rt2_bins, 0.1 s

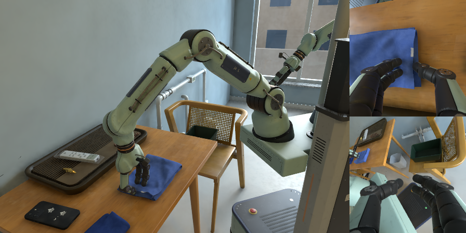R 339 -32 960, 9 66 -75, 67 -60 -44, 21, tips 0 -23 176, 15 21 178, -15 21 178. L -14 798 777, 11 -11 -99, -70 70 -16, 24, tips 0 23 176, 15 -23 178, -15 -23 178. Camera -782 873 1384, 87 -26 -41, -30 -95 -4

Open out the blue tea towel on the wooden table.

0 128 128 128 128 128 128 219 128 128 128 128 128 128 128 128 128 129 128 128 128 128 128 212 128 128 128 128 128 128 128 128 128
